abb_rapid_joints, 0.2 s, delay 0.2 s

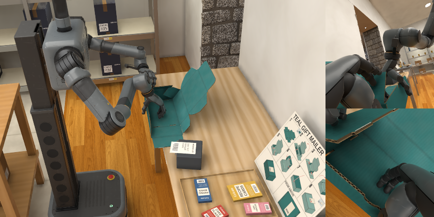R joints 31 38 -68 117 23 -83 72, 423 -20 829, -29 -1 -96, 95 12 -29, 68, tips 17 2 123, 27 88 124, 6 87 124, -16 83 121. L joints -5 51 -16 106 136 -59 -72, 402 132 899, -10 -79 -61, -42 59 -69, 69, tips 17 -7 124, 29 -101 125, 6 -84 124, -16 -85 121. Torso joints 701. Base. Camera 320 -1680 2021, 8 81 -57, 99 -12 -3
T_ROB_R: MoveAbsJ [30.8,37.7,-67.8,117.3,23.1,-82.6,72.4], vmax, fine, tool0;
T_ROB_R: g_MoveTo 68.3;
T_ROB_R: Set_thumb [16.7,2.4,123.3];
T_ROB_R: Set_index [27.3,87.6,123.8];
T_ROB_R: Set_middle [5.6,86.7,123.8];
T_ROB_R: Set_ring [-15.8,82.8,121.1];
T_ROB_L: MoveAbsJ [-4.8,51.1,-15.5,105.9,135.6,-59.1,-71.5], vmax, fine, tool0;
T_ROB_L: g_MoveTo 68.6;
T_ROB_L: Set_thumb [16.9,-7.4,123.6];
T_ROB_L: Set_index [28.5,-100.6,125.3];
T_ROB_L: Set_middle [5.6,-84.3,124.3];
T_ROB_L: Set_ring [-16.0,-84.6,120.6];
Set_torso [701.2];
Set_base [0.0,0.0,0.0];

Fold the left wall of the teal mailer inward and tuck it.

T_ROB_R: MoveAbsJ [31.0,37.1,-68.0,115.2,26.2,-82.8,71.1], vmax, fine, tool0;
T_ROB_R: g_MoveTo 68.8;
T_ROB_R: Set_thumb [16.8,3.5,123.6];
T_ROB_R: Set_index [27.4,87.0,124.6];
T_ROB_R: Set_middle [5.6,88.4,124.3];
T_ROB_R: Set_ring [-16.3,83.2,121.1];
T_ROB_L: MoveAbsJ [-1.3,54.6,-21.5,110.7,127.7,-50.6,-62.4], vmax, fine, tool0;
T_ROB_L: g_MoveTo 54.6;
T_ROB_L: Set_thumb [17.0,-17.4,123.4];
T_ROB_L: Set_index [28.4,-95.7,126.4];
T_ROB_L: Set_middle [5.6,-81.3,124.4];
T_ROB_L: Set_ring [-15.9,-86.3,121.4];
Set_torso [700.1];
Set_base [0.1,0.0,0.0];
